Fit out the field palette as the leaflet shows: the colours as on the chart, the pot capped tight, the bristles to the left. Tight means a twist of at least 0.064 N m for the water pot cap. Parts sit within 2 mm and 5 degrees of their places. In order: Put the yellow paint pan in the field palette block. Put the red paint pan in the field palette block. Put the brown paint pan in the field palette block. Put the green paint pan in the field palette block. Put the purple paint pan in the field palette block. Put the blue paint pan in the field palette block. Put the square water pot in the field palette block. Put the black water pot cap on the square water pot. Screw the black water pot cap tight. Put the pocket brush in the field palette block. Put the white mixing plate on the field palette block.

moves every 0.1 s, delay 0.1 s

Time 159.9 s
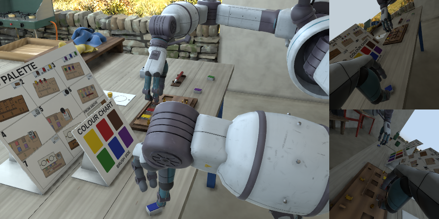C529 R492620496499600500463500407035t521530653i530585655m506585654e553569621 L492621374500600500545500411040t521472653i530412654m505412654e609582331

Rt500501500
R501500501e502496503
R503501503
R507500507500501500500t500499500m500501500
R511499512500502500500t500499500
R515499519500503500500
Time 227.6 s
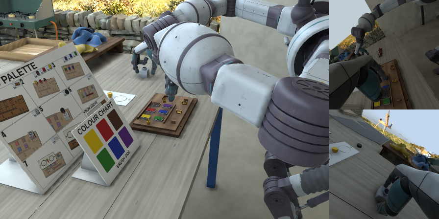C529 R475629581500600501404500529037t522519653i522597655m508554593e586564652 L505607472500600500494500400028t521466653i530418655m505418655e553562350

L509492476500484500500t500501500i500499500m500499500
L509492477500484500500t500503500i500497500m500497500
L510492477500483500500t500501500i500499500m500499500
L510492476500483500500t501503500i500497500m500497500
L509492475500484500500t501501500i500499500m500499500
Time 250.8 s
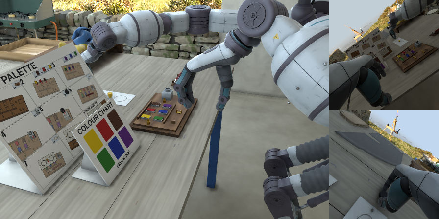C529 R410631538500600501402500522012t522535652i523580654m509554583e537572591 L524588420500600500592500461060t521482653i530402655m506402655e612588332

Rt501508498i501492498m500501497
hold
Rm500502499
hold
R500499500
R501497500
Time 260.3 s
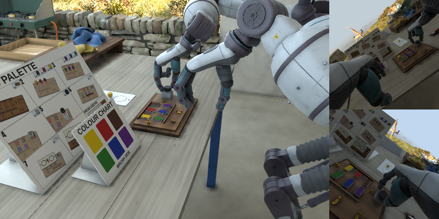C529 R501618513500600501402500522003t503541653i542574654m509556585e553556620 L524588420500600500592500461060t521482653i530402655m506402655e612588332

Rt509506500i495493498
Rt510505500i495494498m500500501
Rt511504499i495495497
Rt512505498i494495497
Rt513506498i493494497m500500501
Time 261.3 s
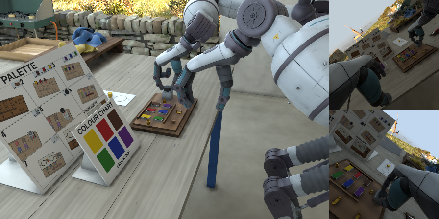C529 R501618513500600501402500522012t521535654i526579654m509556587e554556620 L524588420500600500592500461060t521482653i530402655m506402655e612588332

R500500500t500496500i499504500
Rt499496499i501505500
Rt494498500i506502500
Rt486502500i512498500
Rt482507500i516493500
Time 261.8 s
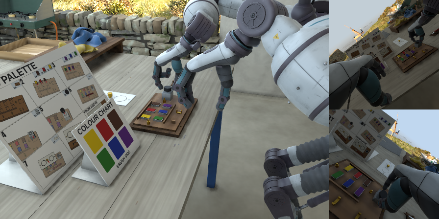C529 R501618513500600501402500522018t521531653i526584654m509556587e554556620 L524588420500600500592500461060t521482653i530402655m506402655e612588332

Rt485509500i513491500
Rt495510499i506491499
Rt504511499i498490498
Rt509511499i494489498
Rt509506500i494492498
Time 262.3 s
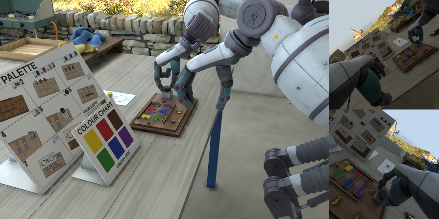C529 R501618513500600501402500522001t504543653i542572654m509556587e554556620 L524588420500600500592500461060t521482653i530402655m506402655e612588332

Rt509505500i494493498
Rt510505499i494494497
Rt511505499i494495497
Rt512506498i493495497
Rt513507498i493494497
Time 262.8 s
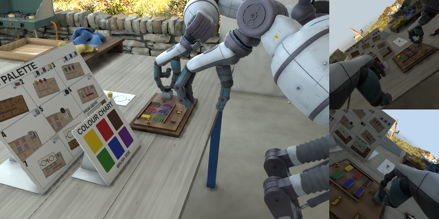C529 R501618513500600501402500522005t509540654i536575654m509556587e554556620 L524588420500600500592500461060t521482653i530402655m506402655e612588332

Rt512508497i493493497
Rt511510497i493492497
Rt509511497
Rt503500500i496501500
Rt501497499i499503500
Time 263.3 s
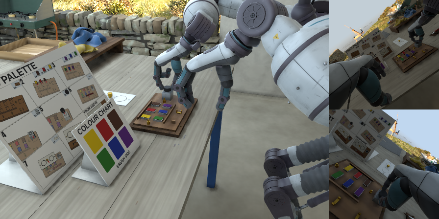C529 R501618513500600501402500522012t522535654i525580654m509556587e554556620 L524588420500600500592500461060t521482653i530402655m506402655e612588332

Rt500495500i500504500
Rt496497500i503503500
Rt489500500i510500500
R500501500t483506500i515495500
Rt484509500i516491500
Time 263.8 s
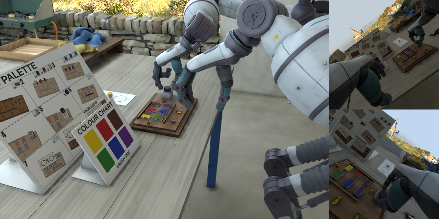C529 R501618513500600501402500522019t518531654i528584655m509556587e554556620 L524588420500600500592500461060t521482653i530402655m506402655e612588332

Rt491510500i509491500
Rt500510499i500491498
Rt507511499i494489497
Rt509510499i494490497
Rt509505500i495493499
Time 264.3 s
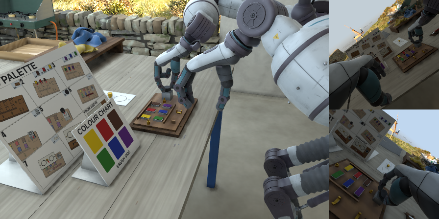C529 R501619513500600501402500522000t505544653i540572654m509556587e553556620 L524588420500600500592500461060t521482653i530402655m506402655e612588332

Rt510505500i495494498
Rt511504499i494495497
Rt511505498i493495497
Rt512506498i492495497
Rt512507497i492494497
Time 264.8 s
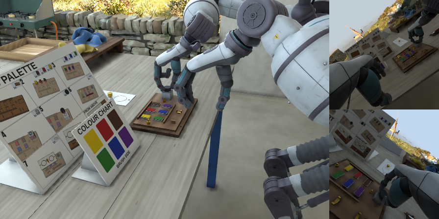C529 R501619513500600501402500522006t510539654i536575654m509556587e553556620 L524588420500600500592500461060t521482653i530402655m506402655e612588332

Rt512509497i493492497
Rt511510497i495491497
hold
Rt502499500i498503500
Rt500496499i499505500
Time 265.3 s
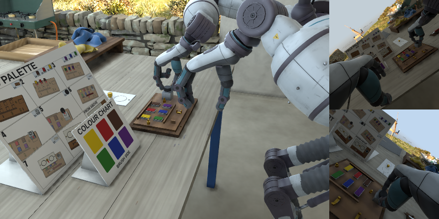C529 R501619513500600501402500522012t523535654i524579654m509556587e553556620 L524588420500600500592500461060t521482653i530402655m506402655e612588332

Rt498496500i501505500
Rt492498500i507501500
Rt485503500i514497500
Rt482508500i516492500
Rt487510500i511491500
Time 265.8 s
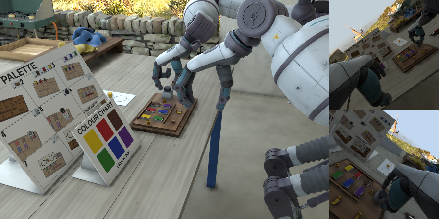C529 R501619513500600501402500522018t515532653i532583654m509556587e553556620 L524588420500600500592500461060t521482653i530402655m506402655e612588332

Rt496510499i503491499
Rt505511499i496490498
Rt509511499i494489497
Rt510506500i495493498
Rt510505500
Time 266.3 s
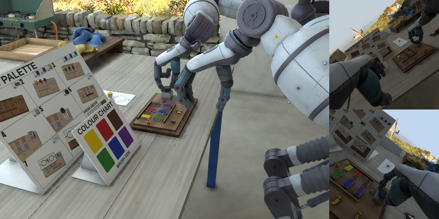C529 R501619513500600501402500522000t505544653i540572654m509556587e553556620 L524588420500600500592500461060t521482653i530402655m506402655e612588332

Rt510505500i494494498
Rt511505499i494495498
Rt512506498i492495497
Rt513507497i492494497
Rt513508497i493493497
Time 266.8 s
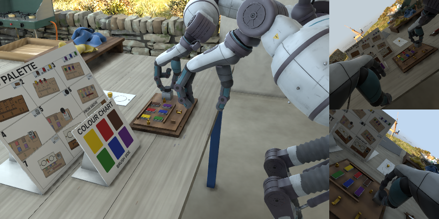C529 R501619513500600501402500522007t511538654i534576655m509556587e553556620 L524588420500600500592500461060t521482653i530402655m506402655e612588332

Rt511510497i494491497
Rt509511497i496491497
Rt503500500i497501500
Rt501497500i499504500
Rt499496500i500505500
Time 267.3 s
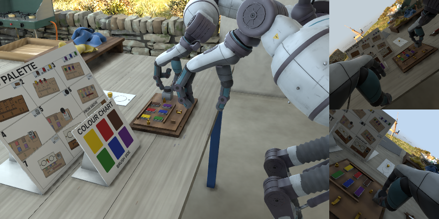C529 R501619513500600501402500522013t523535654i524580654m509556587e553556620 L524588420500600500592500461060t521482653i530402655m506402655e612588332

R500500500t495497500i505503500
Rt487501500i511499500
Rt483506500i516494500
Rt484510499i514491499
Rt493510499i507491499
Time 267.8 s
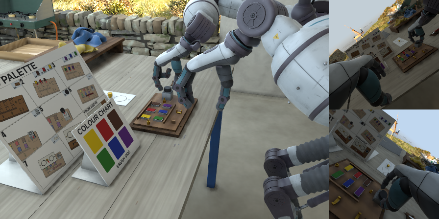C529 R501619513500600501402500522016t511533654i535582655m509556587e553556620 L524588420500600500592500461060t521482653i530402655m506402655e612588332

Rt502510499i499491499
Rt508511499i494489498
Rt510507500
Ri495493498
Rt510505500i495494498
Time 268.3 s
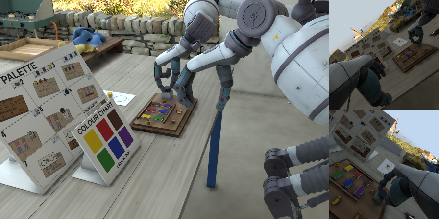C529 R501619513500600501402500522000t506543653i540572654m509556587e553556620 L524588420500600500592500461060t521482653i530402655m506402655e612588332

Rt510505499i493494497
Rt512506498i493495497
Rt512507498i492494497
Rt513508497i493493497
Rt511509497i493492497
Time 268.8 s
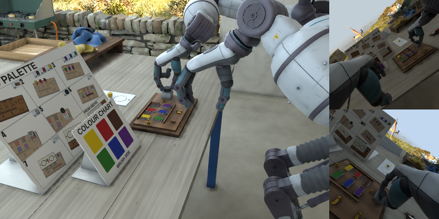C529 R501619513500600501402500522009t513537654i533577655m509556587e553556620 L524588420500600500592500461060t521482653i530402655m506402655e612588332

Rt510511497i495491497
Rt504500500i496501500
Rt501498500i498503500
Rt500496500i500505500
Rt498497499i503503499
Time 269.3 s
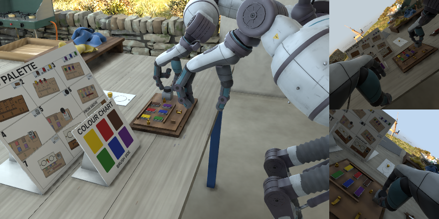C529 R501619513500600501402500522015t522534654i523581655m509556587e553556620 L524588420500600500592500461060t521482653i530402655m506402655e612588332

Rt491499500i509501500
Rt484504500i514496500
Rt483509500i516492500
Rt489510500i510491500
Rt499510499i502491499
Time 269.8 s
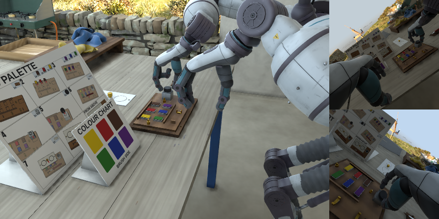C529 R501619513500600501402500522013t507535654i539580654m509556587e553556620 L524588420500600500592500461060t521482653i530402655m506402655e612588332

Rt506511499i495490498
Rt509511498i493489497
Rt509505500i495493498
Rt509504500i495494498
R500501500t510505499i494494497
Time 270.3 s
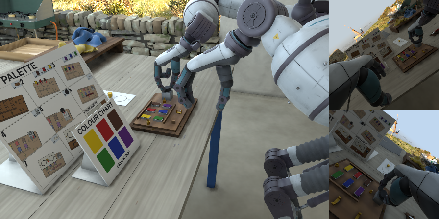C529 R501619513500600501402500522000t506544653i539572654m509556587e553556620 L524588420500600500592500461060t521482653i530402655m506402655e612588332

Rt511505498i493495497
Rt512506498i493495497
Rt513507498i493494498
Rt512509497i493492497
Rt511510497i494491497
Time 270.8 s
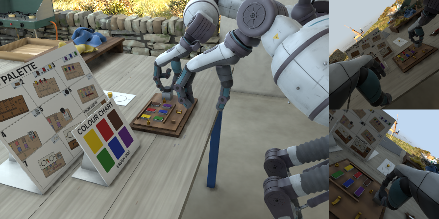C529 R501619513500600501402500522010t514537654i531578654m509556587e553556620 L524588420500600500592500461060t521482653i530402655m506402655e612588332

Rt509511497i496491497
Rt503499500i498502500
Rt500496499i499505500
Rt498496500i501505500
Rt493498500i506502500
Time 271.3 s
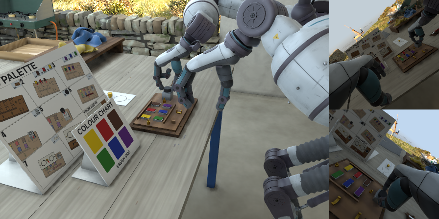C529 R501619513500600501402500522015t523533653i523582654m509556587e553556620 L524588420500600500592500461060t521482653i530402655m506402655e612588332

Rt486502500i513498500
Rt482508500i516493500
Rt485509500i513491500
Rt495510499i505491499
Rt504511499i497490498
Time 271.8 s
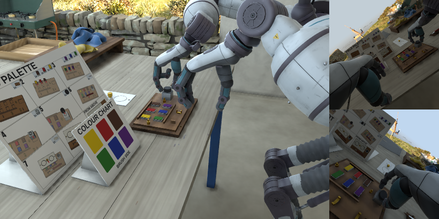C529 R501619513500600501402500522010t504537654i541578655m509556587e553556620 L524588420500600500592500461060t521482653i530402655m506402655e612588332

Rt509511499i494489497
Rt510506500i495492498
Ri496494498
Rt510505500i494494498
Rt511505499i494495498
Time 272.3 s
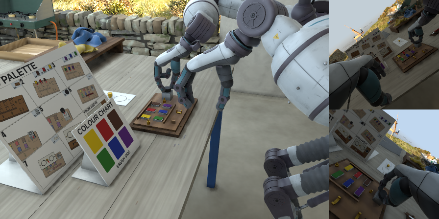C529 R501619513500600501402500522001t507542653i539572654m509556587e553556620 L524588420500600500592500461060t521482653i530402655m506402655e612588332

Rt512506498i493495497
Rt513507497i493495497
Rt512508497i492493497
Rt512509497i493492497
Ri495491497
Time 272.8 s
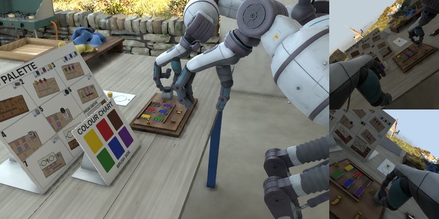C529 R501619513500600501402500522011t516536653i530578654m509556587e553556620 L524588420500600500592500461060t521482653i530402655m506402655e612588332

Rt503500500i496501500
Rt501497500i498504500
Rt500496500i500505500
Rt497497500i504503500
Rt489500500i510500500
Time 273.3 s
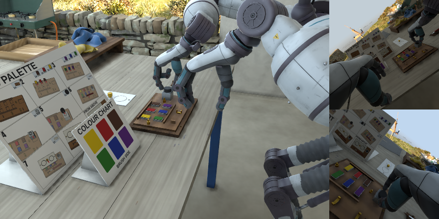C529 R501619513500600501402500522017t522532654i523583654m509556587e553556620 L524588420500600500592500461060t521482653i530402655m506402655e612588332

Rt483505500i515495500
Rt483509500i515491500
Rt491510499i509491499
Rt501511499i501491499
Rt508511499i495490498
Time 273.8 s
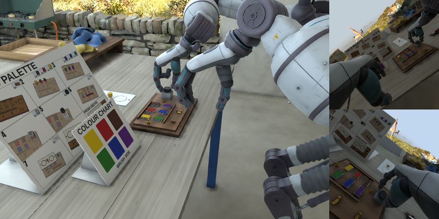C529 R501619513500600501402500522007t503539654i542576654m509556587e553556620 L524588420500600500592500461060t521482653i530402655m506402655e612588332

Rt509510499i493490498
Rt509505500i495493498
Rt510505500i495494498
Rt511505499i494494497
Rt512505498i493495497
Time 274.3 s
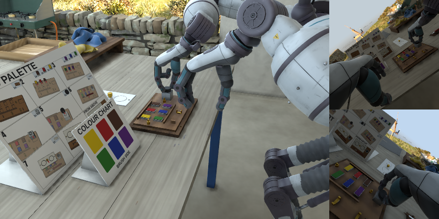C529 R501619513500600501402500522002t507542654i539573655m509556587e553556620 L524588420500600500592500461060t521482653i530402655m506402655e612588332

Rt512506498i492494497
Rt512507498i492493497
Rt512509497i493492497
Rt511511497i495491497
Ri497491497
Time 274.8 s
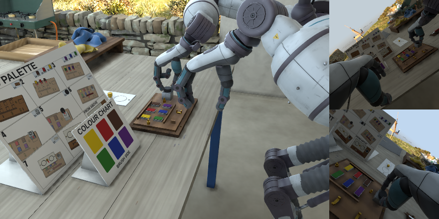C529 R501619513500600501402500522012t518535654i528579655m509556587e553556620 L524588420500600500592500461060t521482653i530402655m506402655e612588332

Rt502499500i498503500
Rt501496499i499505500
R500500500t499496499i501504500
Rt493498500i507502500
Rt486503500i514497500
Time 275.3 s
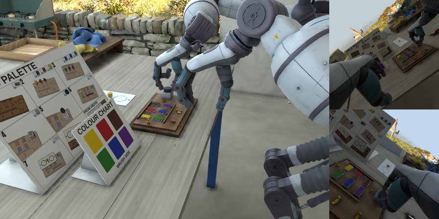C529 R501619513500600501402500522018t522532653i524583654m509556587e553556620 L524588420500600500592500461060t521482653i530402655m506402655e612588332

Rt482508500i516492500
Rt487510500i511491500
Rt496510500i503491499
Rt505511499i497490498
Rt509511499i494489497
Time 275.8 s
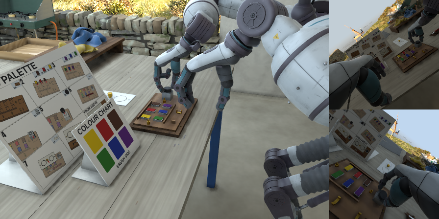C529 R501619513500600501402500522004t503540653i542574654m509556587e553556620 L524588420500600500592500461060t521482653i530402655m506402655e612588332

Rt510506500i495493498
Ri495494498
Rt510505500i494495498
R500501500t512505499i494495498
Rt514505498i493495497
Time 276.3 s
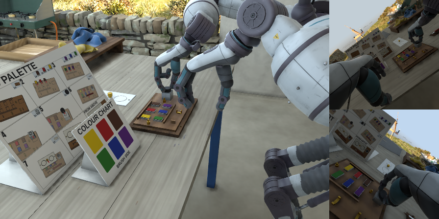C529 R501619513500600501402500522002t506542653i538573654m509556587e553556620 L524588420500600500592500461060t521482653i530402655m506402655e612588332

Rt515506498i493494497
Rt515507498i492494497
Rt515508498i493492497
Rt512510497i495492497
Rt506509497i498493498
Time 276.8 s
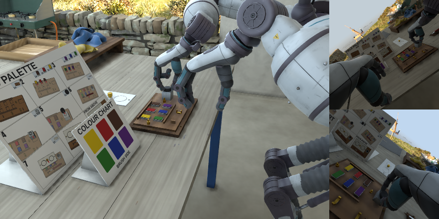C529 R501619512500600501402500522010t518537653i527577654m509556587e553556620 L524588419500600500592500461060t521482653i530402655m506402655e612588332

Rt501501499i499500500
Rt499494500i499507501
Rt499493501i499509501
hold
hold
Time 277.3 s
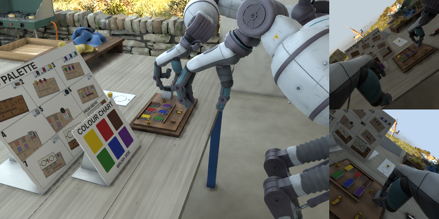C529 R501619513500600501402500522015t523534653i524582654m509556587e553556620 L524588420500600500592500461060t521482653i530402655m506402655e612588332

Rt500499500
hold
Rm500500501
Rt499500500i499500501m500498505
hold
R500499500t499498500i499502500m500500502
R500495500m500500502
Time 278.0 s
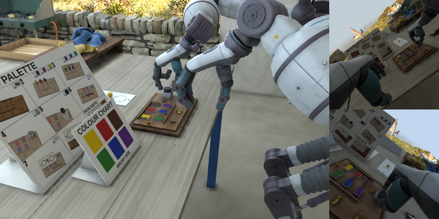C529 R501619513500600501402500522019t522531653i523585655m509554591e553556620 L524588420500600500592500461060t521482653i530402655m506402655e612588332

R500489501500501500500t499500500i500500499
R502480507t500498500i500502500
R504475516500502500500
R507481529t500497500i500503500e520489522
R509491539500502500500t500499500i500501500e527494531
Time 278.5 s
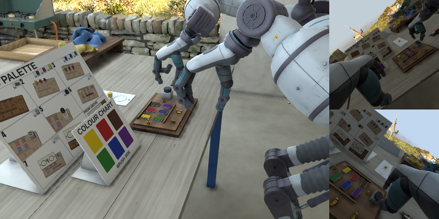C529 R502612515500600501403500523022t521529653i522588655m509554593e556553623 L524589419500600500592500461060t521482653i530402655m506402655e612588332

R511498546500502500500t500498500i499502500e533499537
R512501548500502500500e536503538
R513501548500502500500t500497500i499503500
R513501547500502499500t500499500i500501500
R513502545501502499500t500497500i500502500
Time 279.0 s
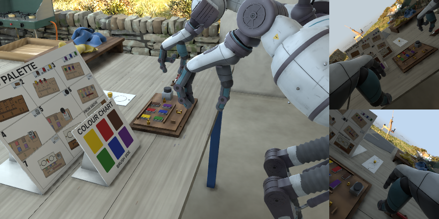C529 R507610537500600500404499527026t521526653i522590655m509554593e572553640 L524588420500600500592500461060t521482653i530402655m506402655e612589332

R512503544501502499500t500499500i500501500e539504529
R510504544500503500500t500498500i500502500e541505528
R509505543e542506526
R508513538500502500500e535510520
R507518528501502500500
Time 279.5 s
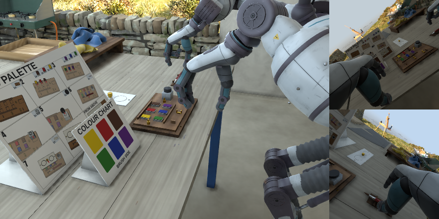C529 R513612560500600500405500530030t521524653i522593655m509554593e593557655 L524589420500600500592500461060t521482653i530402655m506402655e612588332

R505521515
R502515504
R500508500
hold
hold
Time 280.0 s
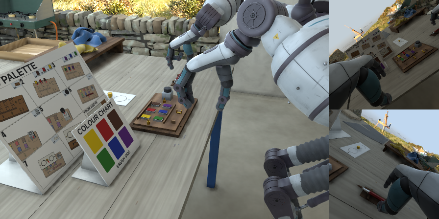C529 R515619567500600501405500532030t521523653i522593655m509554593e600561659 L524588420500600500592500461060t521482653i530402655m506402655e612588332

R500500500
hold
Rt500498500i500502500
Rt500491502i501511502m499501514
Rt500478502i504520502m498515539
Rt501473500i505529499m497551556
Rt501474497i507525497m498565545
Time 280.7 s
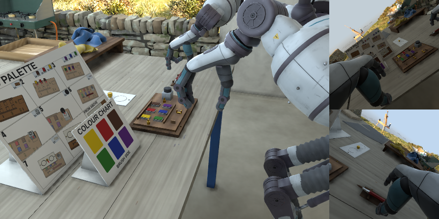C529 R515619567500600501405500532058t521507656i524610657m507561623e600561659 L524588420500600500592500461060t521482653i530402655m506402655e612588332

Rm499552519
Rt500492498m500527501
Rm500514499
hold
Rt500502501i500497501m500501500
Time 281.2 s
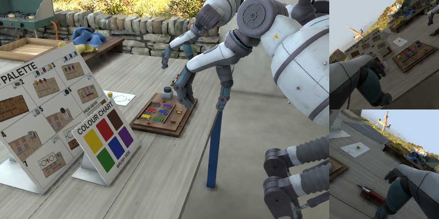C529 R515619567500600501405500532119t522487652i530630654m506628654e600561659 L524588420500600500592500461060t521482653i530402655m506402655e612588332

hold
R499501500
hold
Rt500502500m500498500
R500501499i500499500m500499500
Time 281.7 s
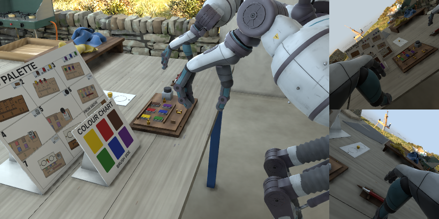C529 R515620567500600501405500532118t522489653i530627654m506627654e600561659 L524588420500600500592500461060t521482653i530402655m506402655e612588332

R500502499t500505502i500497501m500498501
Rt500503501i500499500m500497500
R500502500t500504500i500496500m500495500
R500503500i500495500
R501504500t500503500i500496498m500495500
